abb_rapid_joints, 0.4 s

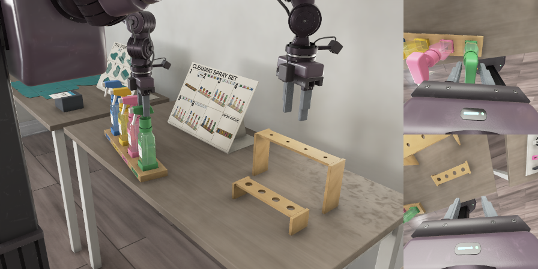R joints 119 59 -128 100 -76 12 -37, 475 -348 364, -1 0 -100, -27 -96 0, 50. L joints 96 46 -123 115 -62 -8 -38, 389 196 233, 0 0 -100, -25 -97 0, 42. Torso joints 941. Base. Camera -239 -880 679, 58 71 -40, 78 -63 0
T_ROB_R: MoveAbsJ [119.2,59.4,-127.7,100.0,-75.8,12.4,-37.2], vmax, fine, tool0;
T_ROB_R: g_MoveTo 50.1;
T_ROB_L: MoveAbsJ [96.1,45.8,-123.4,115.1,-61.8,-8.2,-38.2], vmax, fine, tool0;
T_ROB_L: g_MoveTo 41.6;
Set_torso [941.4];
Set_base [0.0,0.0,0.0];

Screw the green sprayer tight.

T_ROB_L: MoveAbsJ [97.6,46.3,-122.5,116.2,-63.6,-6.9,-37.5], vmax, fine, tool0;
T_ROB_L: g_MoveTo 50.1;
Set_base [-0.1,0.0,0.0];
